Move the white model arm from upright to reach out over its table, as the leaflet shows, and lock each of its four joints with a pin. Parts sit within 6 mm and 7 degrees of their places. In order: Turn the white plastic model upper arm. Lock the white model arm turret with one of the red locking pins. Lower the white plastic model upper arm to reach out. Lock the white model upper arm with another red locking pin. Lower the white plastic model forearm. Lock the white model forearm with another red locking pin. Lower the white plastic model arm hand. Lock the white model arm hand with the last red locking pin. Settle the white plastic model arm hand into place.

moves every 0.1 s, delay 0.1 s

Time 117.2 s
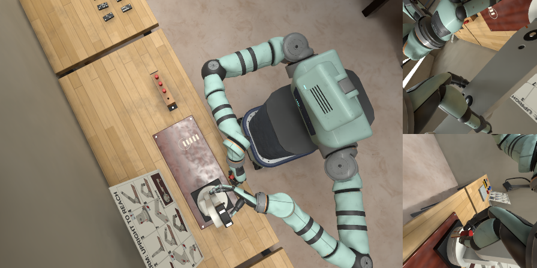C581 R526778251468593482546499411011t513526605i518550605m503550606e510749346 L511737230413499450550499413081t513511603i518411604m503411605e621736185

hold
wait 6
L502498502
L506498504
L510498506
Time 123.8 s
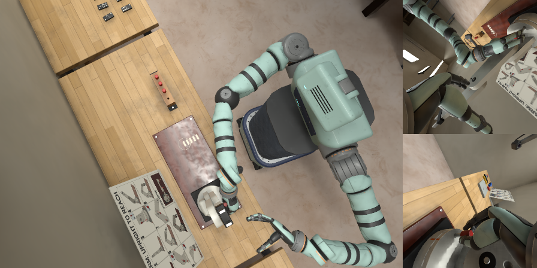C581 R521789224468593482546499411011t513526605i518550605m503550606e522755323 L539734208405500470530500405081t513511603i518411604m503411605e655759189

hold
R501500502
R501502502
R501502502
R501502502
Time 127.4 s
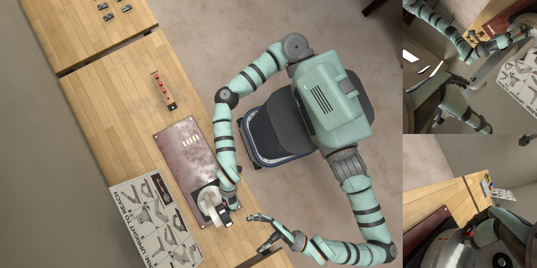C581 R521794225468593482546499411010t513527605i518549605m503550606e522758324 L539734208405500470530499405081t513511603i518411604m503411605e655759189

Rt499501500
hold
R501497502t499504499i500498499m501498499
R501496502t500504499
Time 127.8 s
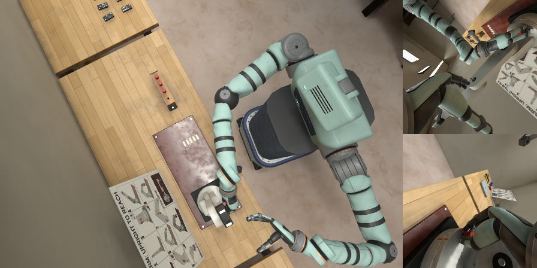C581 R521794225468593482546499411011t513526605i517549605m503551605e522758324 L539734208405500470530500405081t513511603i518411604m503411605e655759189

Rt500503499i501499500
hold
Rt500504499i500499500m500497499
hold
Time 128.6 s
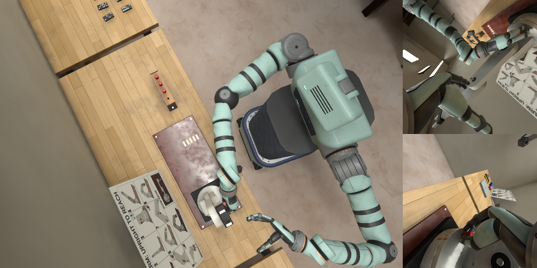C581 R521793225467593482546499411009t513527604i518548605m504551605e522758324 L539734208405500470530500405081t513511603i518411604m503411605e655759189

R501500502t502523490i499487494m500490495
R501500502t502523490i499487494m501489495
R500500502t501515494i499492497m501491496
R500501502t501514495i499493497
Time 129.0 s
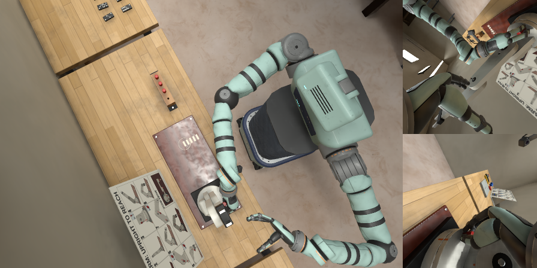C581 R521794225468593482547499411005t513530604i518546604m503551606e522758324 L539734208405500470530500405081t513511603i518411604m503411605e655759189

Rm501490496
R500500501t501517493i499492496m501489495
R500501501t501519492i499490496
R500502501t501522490i499489495m501488494
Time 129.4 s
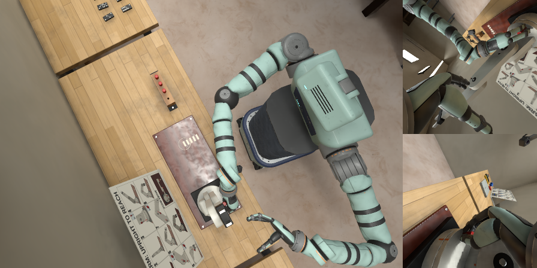C581 R521794225468593482547499411005t513530604i518545604m503551606e522759324 L539734208405500470530500405081t513511603i518411604m503411605e655759189

R499503501
Rt501521491
R499504501
R499505501
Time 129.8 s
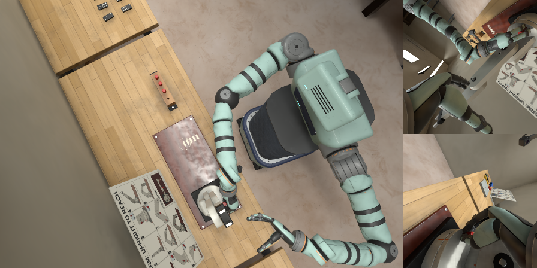C581 R521794225468593481547498411005t513530604i518545604m504551606e522759324 L539734208405500470530500405081t513511603i518411604m503411605e655759189

hold
Ri499491496
hold
hold
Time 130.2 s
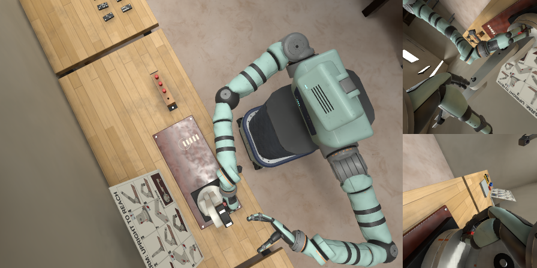C581 R521794224468593481546498411005t513530604i519545604m504551606e522759323 L539734208405500470530499405081t513511603i518411604m503411605e655759189

R499503502
R500501502
R500499502
R500498502
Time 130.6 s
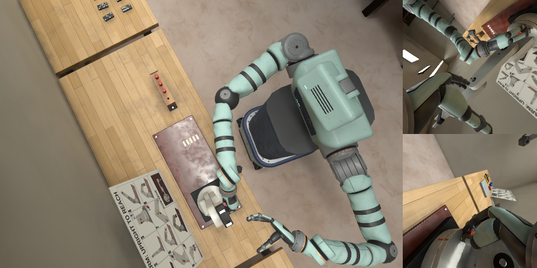C581 R521794225468593482546499411005t514530604i519545604m504551606e522759324 L539734208405500470530500405081t513511603i518411604m503411605e655759189

R500496502
R500495502m500487493
hold
Rt501518493i498493498m500488494
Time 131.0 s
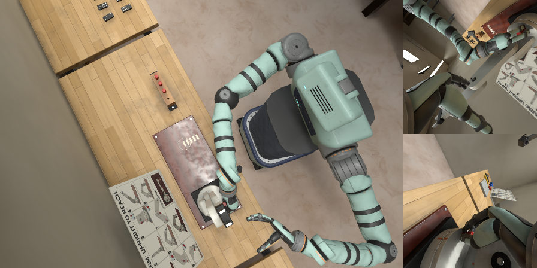C581 R521793225468593482546499411004t514530604i519545604m503550606e522758324 L539734208405500470530499405081t513511603i518411604m503411605e655759189

Rt500515494i498495498
R500498501
Rt500518492i498491496
R500500501t500520491i499489495m502487493
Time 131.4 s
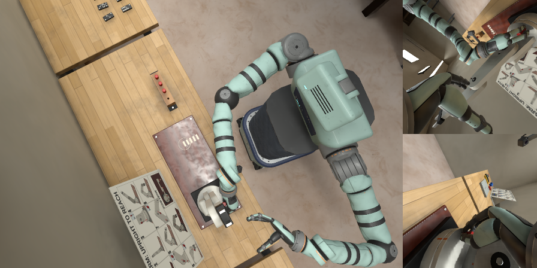C581 R521793225468593482547499411004t514531604i518546604m502550606e522758323 L539734208405500470530500405081t513511603i518411604m503411605e655759189

R500501502
R500502502
Rt498516494i498492497
Rt498513495i498495498m501488494
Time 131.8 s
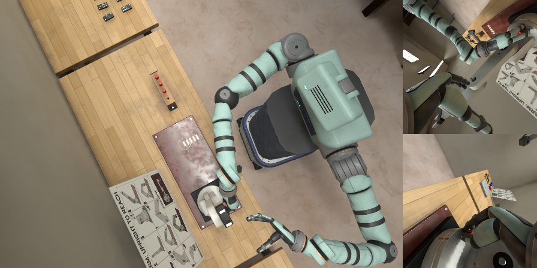C581 R521794225468593482547499411003t515532603i519544604m503550606e522759324 L539734208405500470530500405081t513511603i518411604m503411605e655759189

Rt498516494i498494498m501487494
Rt499518493i499492497m502486493
Rt499519492i499491496
Rt499514494i499493497m502489495
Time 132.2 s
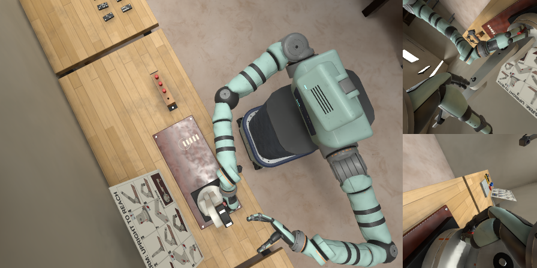C581 R521794225468593482547499411003t514531604i518544604m504551606e522759324 L539734208405500470530500405081t513511603i518411604m503411605e655759189

Rt499505498i499498499m499496498
Rt500499500i500501500m498500500
Rt500499500i500502500m498501500
Rt500498500i500503500m499501500
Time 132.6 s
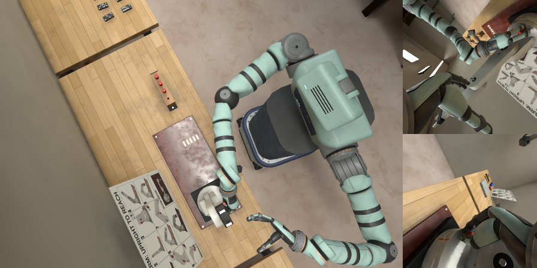C581 R521794225468593482547499412006t514530604i518545604m502552606e522759324 L539734208405500470530500405081t513511603i518411604m503411605e655759189

Rt500498500i500503500m499502499
Rt499494500i500508501m500505499
Rt499487500i500516501m501510499
Rt499489501i500519501
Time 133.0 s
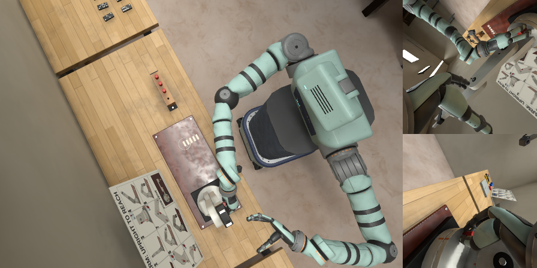C581 R521794225467593482546499411018t514524604i518552604m502558605e522759324 L539734208405500470530499405081t513511603i518411604m503411605e655759189

Ri500518500m501505500
Ri500505500m501501500
Ri500498500
R501499501t500499500i500495501
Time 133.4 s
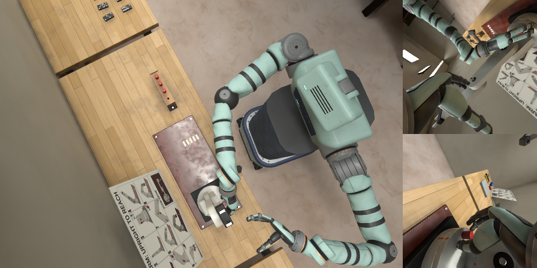C581 R521794225467593482546499411034t513517605i518565605m503562605e522759324 L539734208405500470530500405081t513511603i518411604m503411605e655759189

hold
hold
Ri500499500
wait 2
R501498502t500500499
R501495502
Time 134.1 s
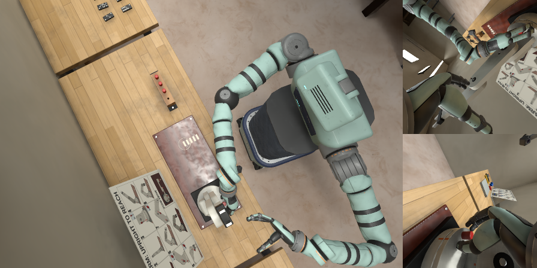C581 R521794225467593482546499411033t513516605i518562606m503562605e522759324 L539734208405500470530500405081t513511603i518411604m503411605e655759189

R501491502
R502488503t500500501
R503487504t500500501
R505487505
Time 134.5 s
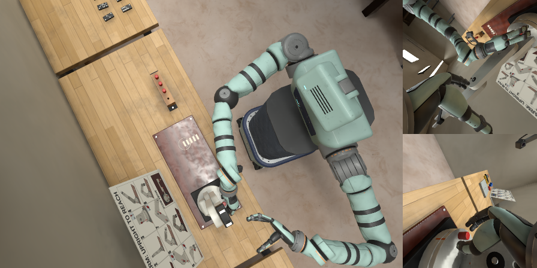C581 R521790225467593482546499411033t513516605i518562606m503562605e521756324 L539734208405500470530500405081t513511603i518411604m503411605e655759189

R507487506
R508488508
R509490510
R510492512
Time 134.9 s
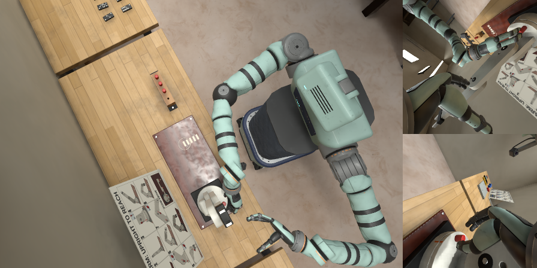C581 R524786228467593482546499411033t513516605i518562606m503562605e520754326 L539734208405500470530500405081t513511603i518411604m503411605e655759189

R510494513
R510496512
R508498511
R505499507
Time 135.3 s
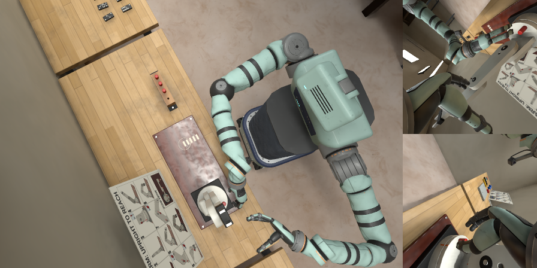C581 R528784233467593481546499411033t513516605i518562606m503562605e517753330 L539734208405500470530500405081t513511603i518411604m503411605e655759189

R502499503
hold
hold
R498497507
R494496514500501499500
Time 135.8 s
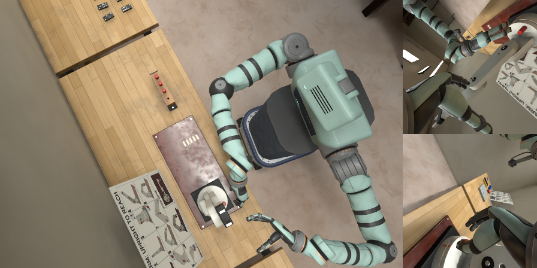C581 R528784234467593482546499411033t513516605i518562606m503562605e516753332 L539734208405500470530500405081t513511603i518411604m503411605e655759189

R492494519501502498500
R490493521501503498500
R489494524501504498500
R488495527501504498500
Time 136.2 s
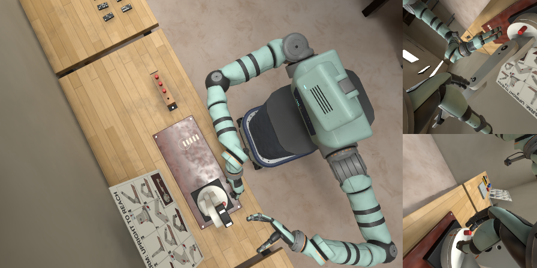C581 R524783243469594484542498409033t513516605i518562606m503562605e512753340 L539734208405500470530500405081t513511603i518411604m503411605e655759189

R487494529501504498500
R486493530502504498500
R485494531502505497500
R483496533501506497500 L501498502
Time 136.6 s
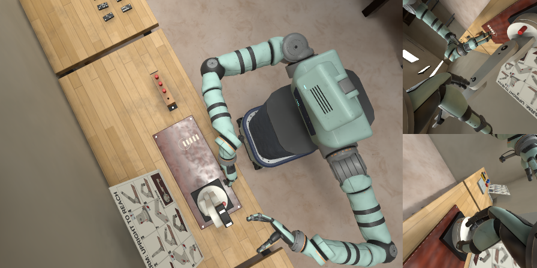C581 R518781257471595488536499407033t513516605i518562606m503562605e508751352 L539734208405500470530500405081t513511603i518411604m503411605e655759189

R481496534501506497500 L499499505499499500500
R480496535502506497500 L496499508499498500500
R479496537502506496500 L495499509500496500500
R478496537501507497500 L495499511500496500500
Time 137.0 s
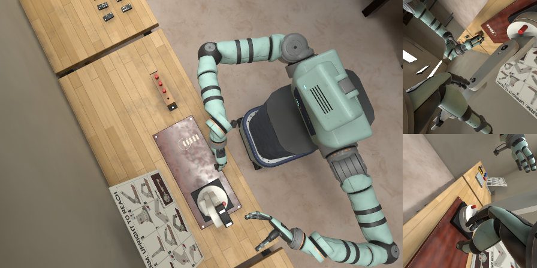C581 R509780272475597492527498404033t513516605i518562606m503562605e506751368 L537735210406500466534499406081t513511603i518411604m503411605e655754189

R479495537501507497500 L494498513500496500500
R480495536501507497500 L492498513500496500500
R479498536501507497500 L491499516500497500500
R477500537501508497500 L490499517500497500500e481498494
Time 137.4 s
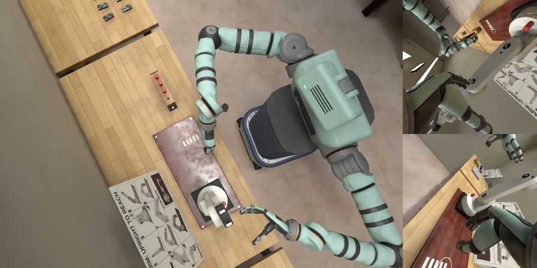C581 R499779289479598495516498401033t513516605i518562606m503562605e508750383 L533735216408500461539499408081t513511603i518411604m503411605e653743189

R476500536501508497500 L490499516500496501500e480502493
R477498535501508497500 L490500516500495501500e479498494
R477500534501508497500 L491499516500496500500e480491496
R476502534501509497500 L493499516500497500500
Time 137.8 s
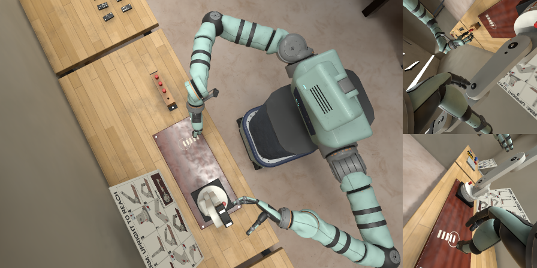C581 R487779306484599498502499400033t513516605i518562606m503562605e511750396 L527735223411500455545499411081t513511603i518411604m503411605e644742187

R476502534500509497500 L493499515500497500500
R477504533500508497500 L493498514500497500500
R478505531500509497500 L494498513500497500500
R479506530500509497500 L495499512500498500500
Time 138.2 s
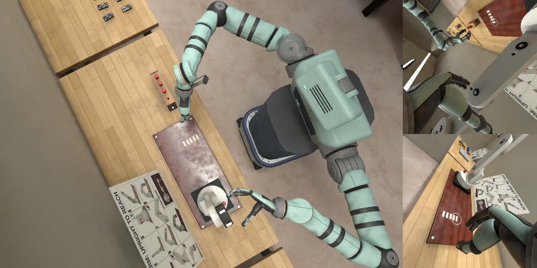C581 R479782319488599500490498401033t513516605i518562606m503562605e515750405 L524736228413499451549499413081t513511603i518411604m503411605e638729189

R478506528500508498500 L495500511
R477506526500508498500 L494501512
R479506524500508498500 L491501509
R481507522500508498500 L487501505
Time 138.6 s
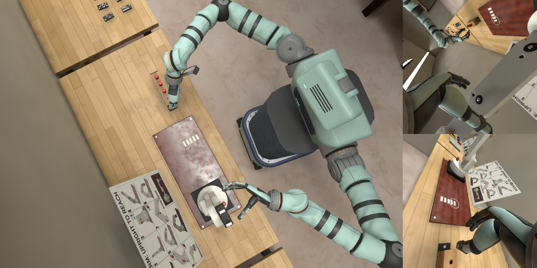C581 R469785331492600500477499403033t513516605i518562606m503562605e518751410 L520736233413499451549499413081t513511603i518411604m503411605e633713196

R482506520500507498500 L486500501
R484505519500506499500 L487499498
R486504518500506499500 L490499496
R487503517500506499500 L492498496
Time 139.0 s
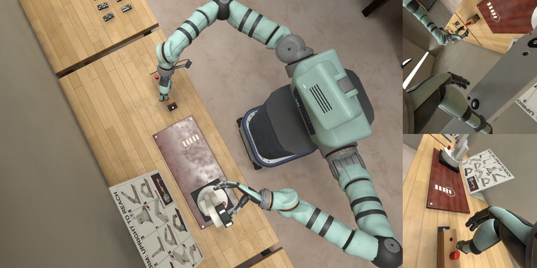C581 R461788340495600501467499405033t513516605i518562606m503562605e519752412 L514737232413499451549499413081t513511603i518411604m503411605e626709199

R489503514500505499500 L493498495
R492503511500504499500 L495498495
R496501506 L498498497
R499499502
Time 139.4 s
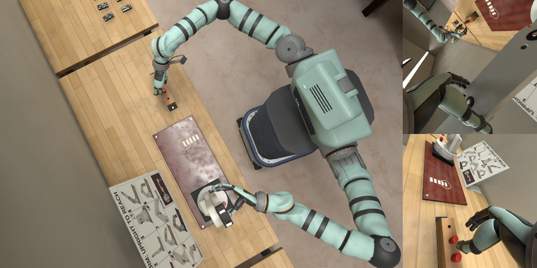C581 R457790344497600500462499407033t513516605i518562606m503562605e520753412 L511737231413499451549499413081t513511603i518411604m503411605e624709200

hold
hold
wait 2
R502498499
R502498498e499498498 L502498499
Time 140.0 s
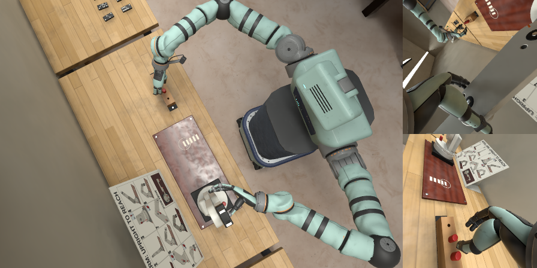C581 R457790344497600501462499407033t513516605i518562606m503562605e519753412 L511737231413499451549499413081t513511603i518411604m503411605e624709200

hold
L502498499
hold
hold
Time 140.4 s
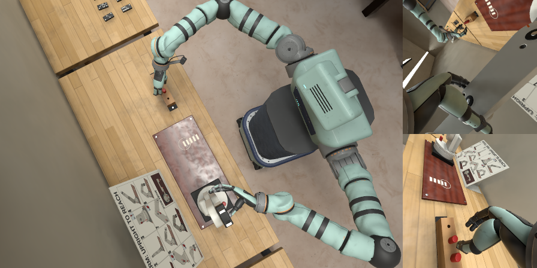C581 R457790344497600501462499407033t513516605i518562606m503562605e519752412 L511737230413499451549499413081t513511603i518411604m503411605e625709199

L506499503
L510499506
L514499507
L516499508
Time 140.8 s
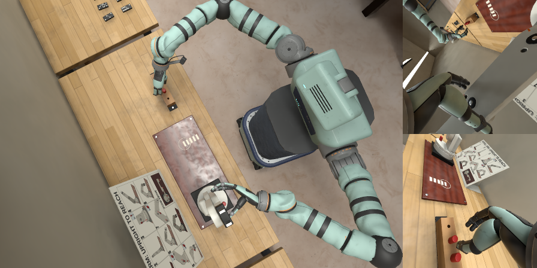C581 R457790344497600501462499407033t513516605i518562606m503562605e519752412 L514737232413499451549499413081t513511603i518411604m503411605e627710199

L515499507
L512498506
L507498503
hold
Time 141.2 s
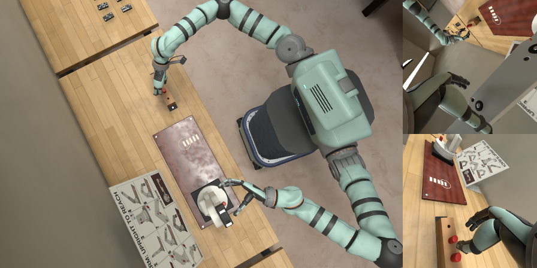C581 R457790344497600501462499407033t513516605i518562606m503562605e519752412 L519737235413499451549499413081t513511603i518411604m503411605e630711198

hold
hold
L503497498500499500500
L505494491499497501500
L507490483499495503500e509505497
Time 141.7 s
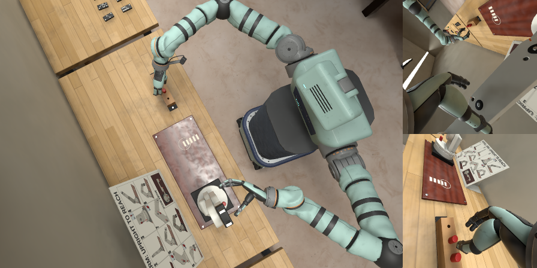C581 R457790344497600501462499407033t513516605i518562606m503562605e519752412 L519737233414499449551499414081t513511603i518411604m503411605e631712197

L509487477500493504500
L511488474501492504500
L511491475502492504500
L509495480502493503500e507527487
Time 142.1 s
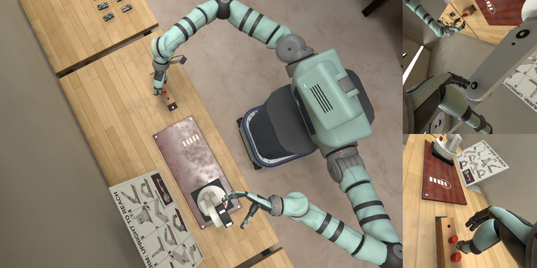C581 R457790344497600501462499407033t513516605i518562606m503562605e519752412 L523732222420495440560503420081t513511603i518411604m503411605e637721192

L506499490502496501500e500528487
L502503501502500499500
L497505511501504497500
L494506519500506497500e478529488
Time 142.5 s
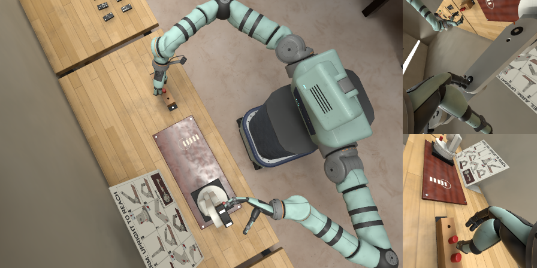C581 R457790344497600501462499407033t513516605i518562606m503562605e519752412 L522734223420498440560504420081t513511603i518411604m503410605e635734187

L493506525499508497500e473522492
L493504527498508497500
L495502524497507497500
L498501516498506498500
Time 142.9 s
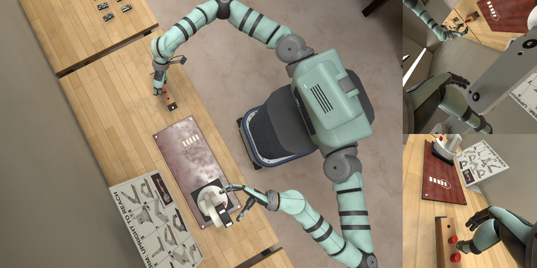C581 R457790344497600501462500407033t513516605i518562606m503562605e519752412 L519736233414500449551499414081t513511603i518411604m503410605e624741184

L500499507
hold
hold
hold
R501499500
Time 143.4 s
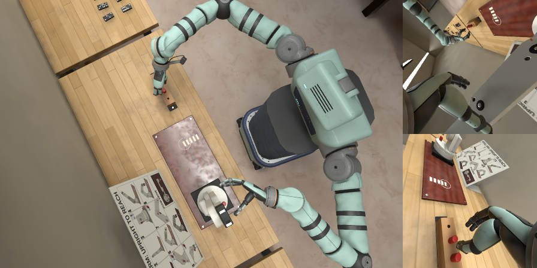C581 R457790344497600501462499407033t513516605i518562606m503562605e519752412 L519737235413500451549498413081t513511603i518411604m503410605e623742184

R501501500 L499499500
R501504500 L498499499
R501507500 L497498497
R501508500 L496498497
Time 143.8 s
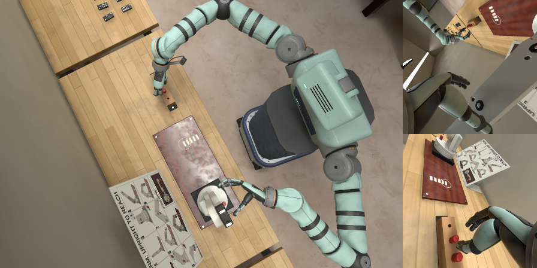C581 R457792344497600501462499408033t513516605i518562606m503562605e520753412 L517737234413500451549498413081t513511603i518411604m503410605e622742184

R502509500 L495498497
R502510500 L494498496
R501509499 L494499496
R501509499 L494499496
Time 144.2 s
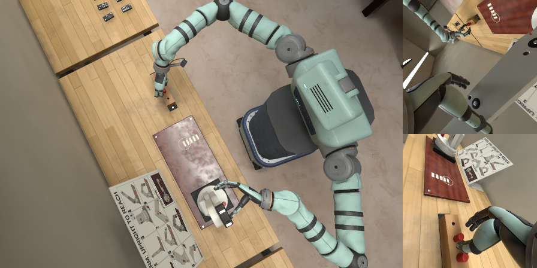C581 R457798344497600501462499407033t513516605i518562606m503562605e520755412 L514737232413500451549498413081t513511603i518411604m503410605e620744184

R502510500 L494499496
R502509501 L495499497
R501506501 L496498498
R500504501 L497498498
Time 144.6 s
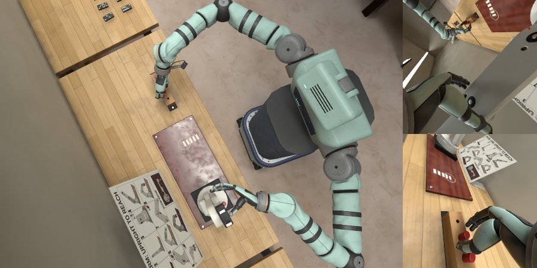C581 R457802344497600501462499407033t513516605i518562606m503562605e520757412 L511737231413500451549498413081t513511603i518411604m503410605e618745184

hold
hold
hold
Lt500495501i500509501m500505500
hold
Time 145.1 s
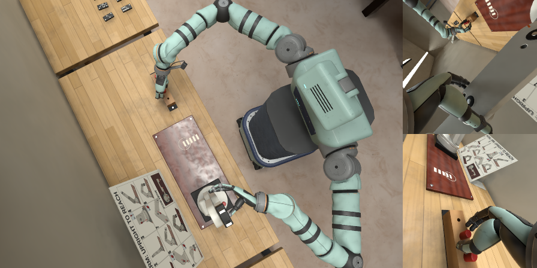C581 R457802344497600501462499407033t513516605i518562606m503562605e520757412 L511737231413500451549498413081t513510603i518413605m503412605e618745184

Lt500494501i500507501m500505500
Lt500493501i500506500m500505500
Lt500494500i500505500m500505500
Lt500499500i500505500m500505500
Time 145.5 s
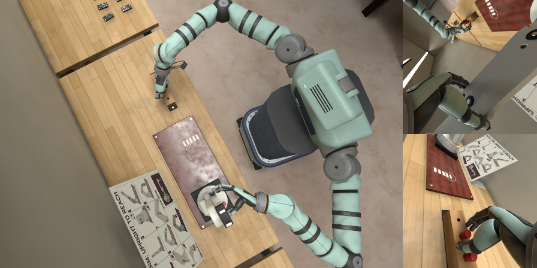C581 R457802344497600501462499407033t513516605i518562606m503562605e520757412 L511737230413500451549498413071t513504604i518422605m503418605e618745184

Li500499500m500505500
Lm500505500
Lm500505500
Lt500492502i500505501m500501500
Lt500478502i500514501m500506500
Lt501465499i499522499m500510499
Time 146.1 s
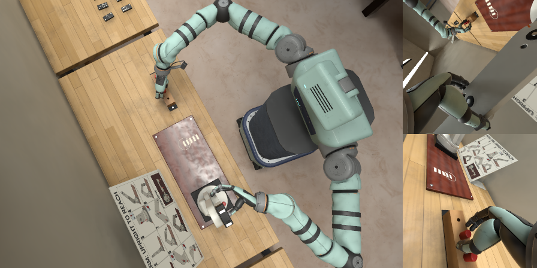C581 R457802344497600501462499407033t513516605i518562606m503562605e520757412 L511737230413500451549498413068t513503605i518423606m503423605e618745184

Lt501461496i499524498m500513498
hold
Lt502464496
Lt502464497
hold
L501499502499500500500
L500499503498500499500
